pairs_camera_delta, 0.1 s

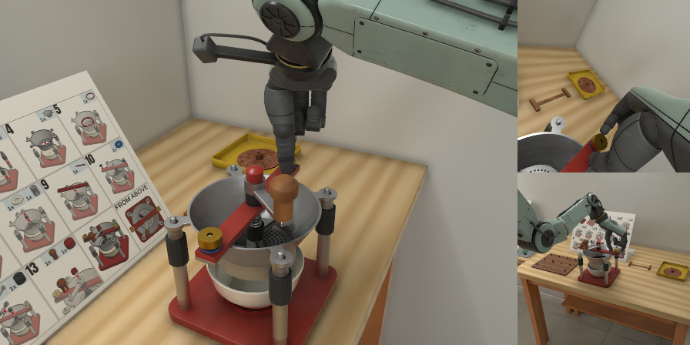R 42 -28 636, 3 87 50, 14 -49 86, 19, tips 20 30 149, 20 83 150, 8 52 85, -13 49 76. Base. Camera 482, -2 -87 -50

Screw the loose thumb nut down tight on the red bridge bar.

position x=+0 y=+0 z=+1 rotation rx=-0.2 ry=-16.1 rz=-8.6 grip=-1 thumb thumb_x=+0 thumb_y=+0 thumb_z=+0 index index_x=+0 index_y=+0 index_z=+0 middle middle_x=+0 middle_y=+0 middle_z=+3 ring ring_x=+0 ring_y=+0 ring_z=+3 | base forward=+0 left=+0 turn_left=+0.0
